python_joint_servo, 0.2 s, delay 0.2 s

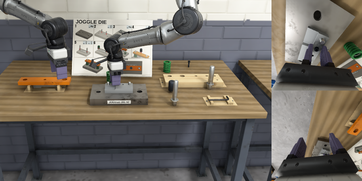R joints -44 34 -29 127 0 -73 123, 55 -224 174, -1 -1 -100, -98 -18 1, 70. L joints 23 8 -132 94 13 -73 -145, -17 23 72, 0 1 -100, -100 6 0, 25. Torso joints 712. Base. Camera 1181 -300 636, -85 30 -44, 32 95 2
right.servo_j([-0.775, 0.589, -0.507, 2.208, 0.007, -1.281, 2.149])
right.gripper.move(0.070)
left.servo_j([0.405, 0.134, -2.304, 1.641, 0.226, -1.281, -2.527])
left.gripper.move(0.025)
torso.move(0.712)
base.move(0.000, 0.000, 0.000)

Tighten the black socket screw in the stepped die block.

left.servo_j([0.404, 0.134, -2.302, 1.642, 0.226, -1.281, -2.524])
left.gripper.move(0.018)
